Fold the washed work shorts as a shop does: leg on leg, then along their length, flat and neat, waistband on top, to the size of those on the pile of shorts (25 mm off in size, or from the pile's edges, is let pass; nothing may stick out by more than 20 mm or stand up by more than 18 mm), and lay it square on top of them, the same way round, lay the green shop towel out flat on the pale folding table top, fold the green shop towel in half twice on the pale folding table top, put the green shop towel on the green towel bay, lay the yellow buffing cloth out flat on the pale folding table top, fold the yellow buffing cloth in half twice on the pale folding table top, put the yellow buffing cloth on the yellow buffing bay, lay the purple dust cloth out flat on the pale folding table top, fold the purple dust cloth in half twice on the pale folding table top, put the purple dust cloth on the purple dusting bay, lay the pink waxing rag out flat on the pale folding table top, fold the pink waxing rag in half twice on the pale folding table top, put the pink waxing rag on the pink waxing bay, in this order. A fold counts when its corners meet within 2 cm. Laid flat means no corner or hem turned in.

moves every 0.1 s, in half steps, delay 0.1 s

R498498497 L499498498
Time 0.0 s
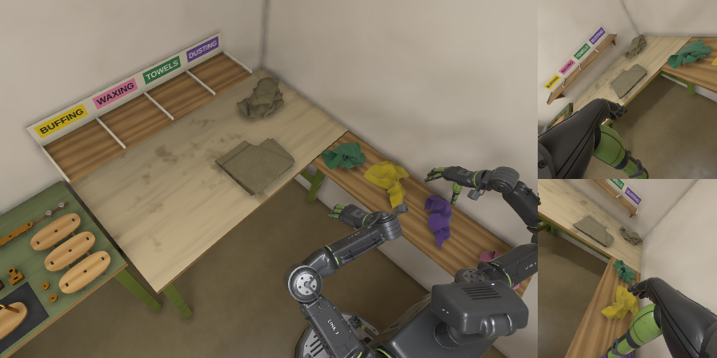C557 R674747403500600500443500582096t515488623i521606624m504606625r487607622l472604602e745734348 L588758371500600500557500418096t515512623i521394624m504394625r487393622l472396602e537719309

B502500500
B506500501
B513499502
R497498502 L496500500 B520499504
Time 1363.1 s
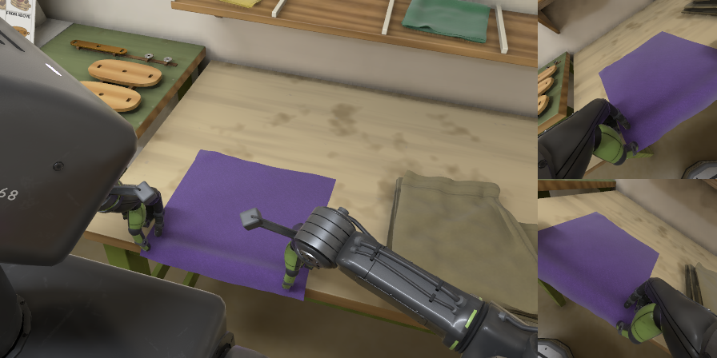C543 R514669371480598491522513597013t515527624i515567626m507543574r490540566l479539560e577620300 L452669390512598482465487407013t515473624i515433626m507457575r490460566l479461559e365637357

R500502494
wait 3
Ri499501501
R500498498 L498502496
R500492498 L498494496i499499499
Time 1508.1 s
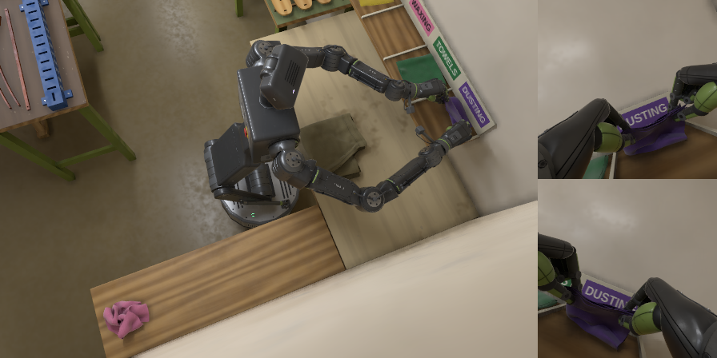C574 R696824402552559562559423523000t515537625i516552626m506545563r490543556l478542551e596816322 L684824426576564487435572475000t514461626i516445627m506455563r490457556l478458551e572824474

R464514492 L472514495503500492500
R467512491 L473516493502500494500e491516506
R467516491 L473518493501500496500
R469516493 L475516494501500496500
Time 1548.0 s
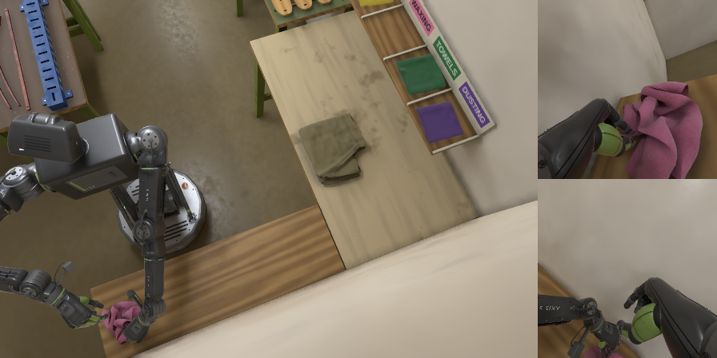C574 R372823228542591491557466425012t515528624i515566625m506543574r490541566l479539560e263781266 L376901207480598491561519577000t515463625i517448626m506455563r490457556l478458551e402831298

hold
hold
hold
hold
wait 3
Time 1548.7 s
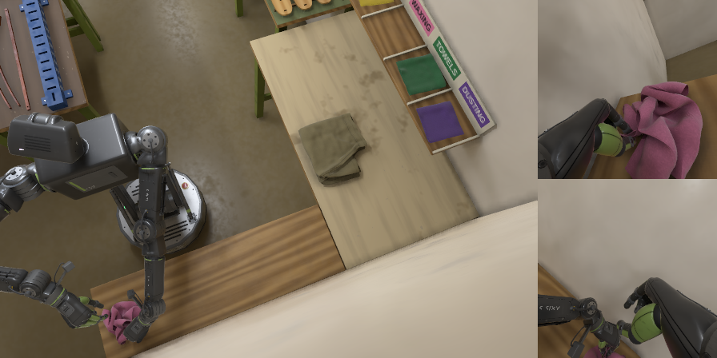C574 R372823228542591491557466425012t515528624i515566625m506543574r490541566l479539560e263781266 L376901207480598491561519577000t514463625i517448626m506455563r490457556l478458551e402831298

hold
hold
hold
hold
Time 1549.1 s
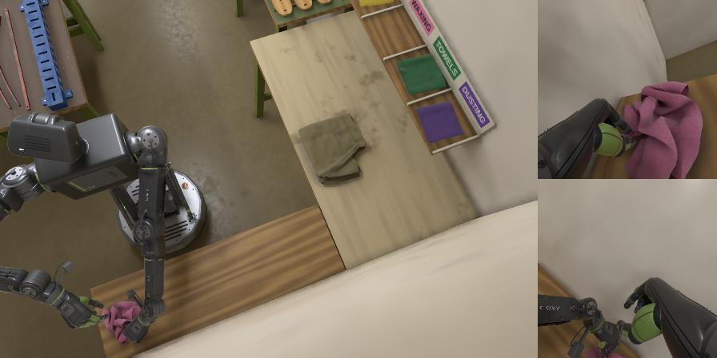C574 R372823228542591491557466425012t515528624i515566625m506543574r490541566l479539560e263781266 L376901207480598491561519577000t514463625i517448626m506455563r490457556l478458551e402831298

hold
hold
hold
hold
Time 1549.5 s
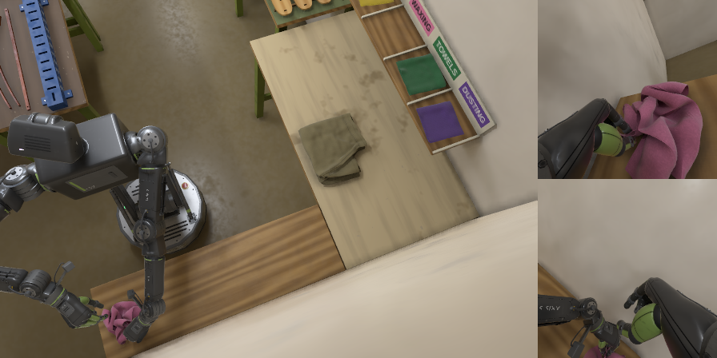C574 R372823228542591491557466425012t515528624i515566625m506543574r490541566l479539560e263781266 L376901207480598491561519577000t514463625i517448626m506455563r490457556l478458551e402831298

hold
hold
hold
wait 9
R489498502502500497500t500498500i500502500 L501496506499498502500
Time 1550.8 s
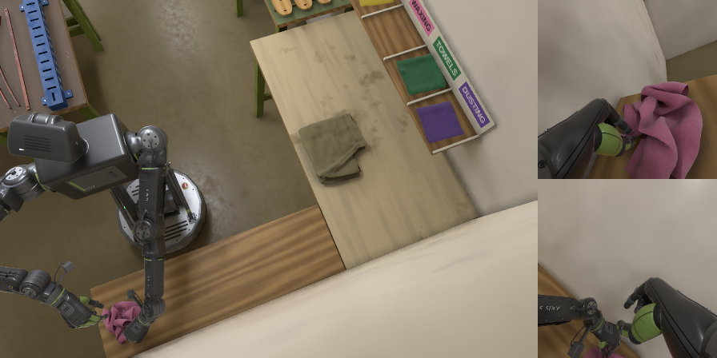C574 R372823228541591491557466425012t515528624i515566625m506543574r490541566l479539560e263781266 L376901207480598491561519577000t514463625i517449626m506455563r490457556l478458551e402831298

R478498499503500495500 L502496504
R476498500506498495500 L502494504499496502500e558488494
R480498501505498496500 L506492512499496502500
R483498500504500498500 L508488520499496504500
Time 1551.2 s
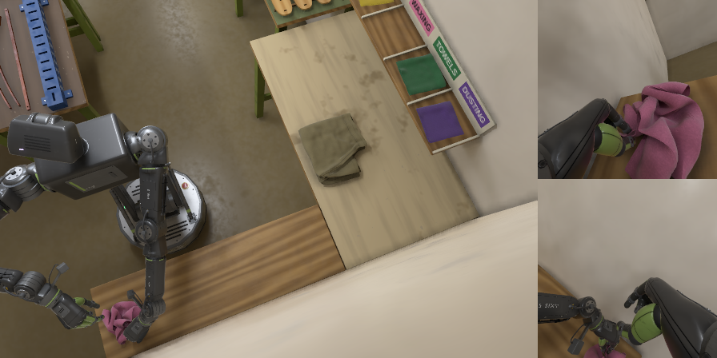C574 R367823228545589494557467425015t515526624i515568625m506543575r490541566l479539560e258782269 L376900207480597490559520578000t514463625i517449626m506455563r490457556l478458551e413828297

R482502502504500498500 L507492525499496504500
R477498501505498496500 L502488521498496506500
R461500500509498491500 L501480523498492506500
R447502495512498489500 L503472524497490508500
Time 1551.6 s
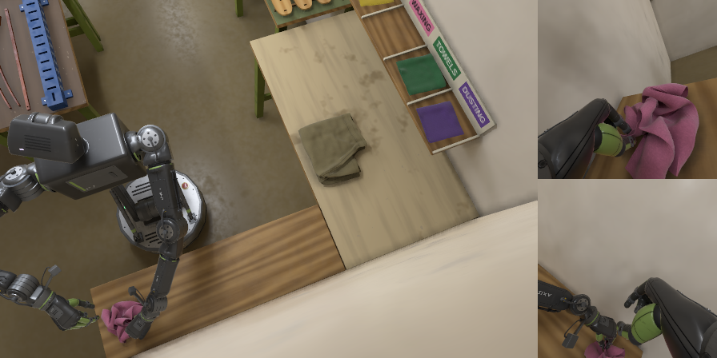C574 R363823227547588498556468424015t515526624i515568625m506543575r490541566l479539560e252784273 L377899210477597489556523580000t514463625i517449626m506455563r490457556l478458551e427824298

R443504497514498488500 L509464529499490509500
R447504499514496488500 L511460532499490509500
R449508503516496487500 L513452531499486509500
R447510502519498484500 L508444530500484510500
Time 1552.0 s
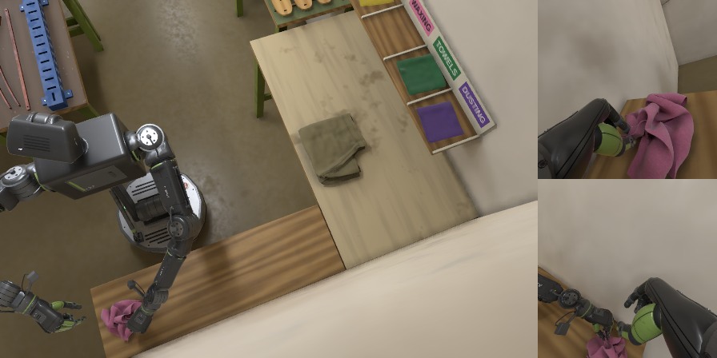C574 R352824226554584506555470422015t515526624i515568625m506543575r490541566l479539560e245788279 L379892215473595485548527583000t514463625i517449626m506455563r490457556l478458551e436816299

R444514503520498482500 L508430530503484510500
R442520506520496482500 L513420531504484508500
R447524506523496482500 L514410532504484508500e517400514
R452524505523498482500 L515402530504484508500e518406523
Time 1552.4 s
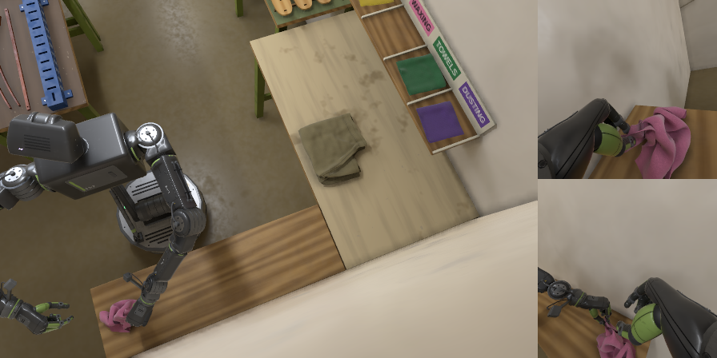C574 R338828227565573520553476419015t515526624i515568625m506543575r490541566l479539560e237797288 L381876222468593482534528590000t514463625i517449626m506455563r490457556l478458551e443791301

R461524507520496482500 L518400530504484508500
R470522508520496482500 L519394528504484508500e513408534
R483524507519498484500 L515402530503486510500
R494522505515500486500 L514406532503490510500
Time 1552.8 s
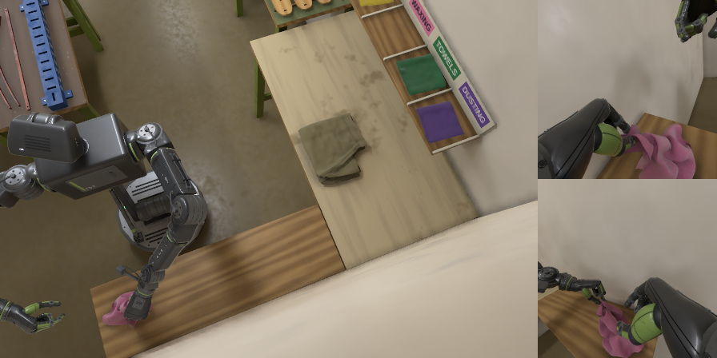C574 R331833228573561531552481417015t515526624i515568625m506543575r490541566l479539560e236799291 L384857227465592481522528593000t514463625i517449626m506455563r490457556l478458551e446776306

R500520507511500491500 L519414533503492510500
R501516506509500491500 L521418529502494511500
R504514508507498493500 L521422529502496511500
R506516509507498493500 L519424528500498510500
